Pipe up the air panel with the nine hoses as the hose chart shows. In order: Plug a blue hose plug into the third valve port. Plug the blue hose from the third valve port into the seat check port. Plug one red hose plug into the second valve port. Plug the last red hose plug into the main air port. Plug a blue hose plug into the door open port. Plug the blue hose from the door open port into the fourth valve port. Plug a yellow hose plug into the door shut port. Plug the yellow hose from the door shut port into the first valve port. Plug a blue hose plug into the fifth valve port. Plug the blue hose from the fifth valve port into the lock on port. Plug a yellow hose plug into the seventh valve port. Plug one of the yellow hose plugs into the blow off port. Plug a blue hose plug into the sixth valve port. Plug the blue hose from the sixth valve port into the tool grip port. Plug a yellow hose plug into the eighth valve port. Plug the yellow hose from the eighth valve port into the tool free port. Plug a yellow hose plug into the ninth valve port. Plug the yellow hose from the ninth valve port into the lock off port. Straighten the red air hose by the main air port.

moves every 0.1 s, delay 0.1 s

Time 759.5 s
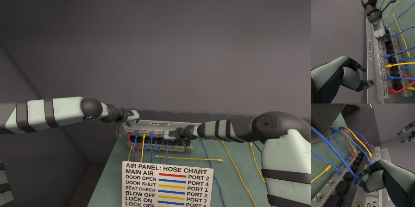C534 R520640350498592538402491516003t513528604i514549606m506538553r491536547e575548290 L471603348484594530423507437016t513481605i513441605m506463562r492466556e408535278

hold
R500499500
hold
hold
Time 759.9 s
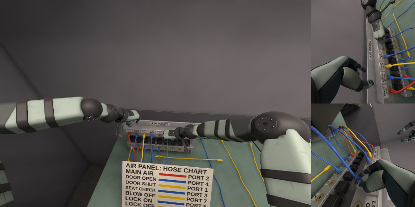C534 R520640351498592538402491516003t513528604i514549605m506538553r491536547e575548290 L471603348484594530423507437016t513481605i513441605m506463562r492466556e408535278

hold
R501499499501499499500
R501499499503498499500
R500499499505498500500e504503501
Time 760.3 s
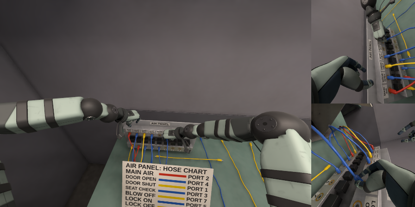C534 R520640351499592539401492515003t513528604i514549605m506538553r491536547e575548290 L471603348484594530423507437016t513481605i513441605m506463562r492466556e408535278

R500498499505498500500
R500498499505498499500
R500498499505498499500
R500498499505498500500
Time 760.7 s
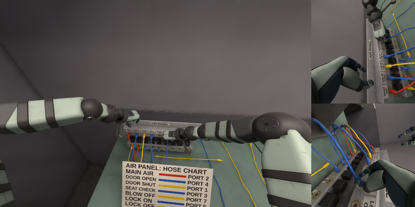C534 R520640351498589546401492511003t514527604i514549605m506538553r491536547e576548290 L471603348484594530423507437016t513481605i513441605m506463562r492466556e408535278

R500498499505498500500
R500498499505498500500
R500498499505498499500
R500498499505498499500
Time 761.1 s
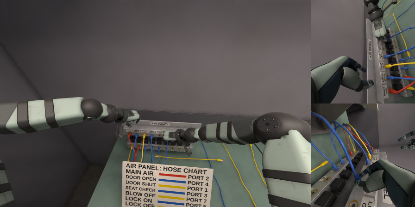C534 R520640351497586551401491508003t515527604i514548605m506538553r491536547e576548290 L471603348484594530423507437016t513481605i513441605m506463562r492466556e408535278

R500498499505498500500
R500499499504498500500
hold
hold
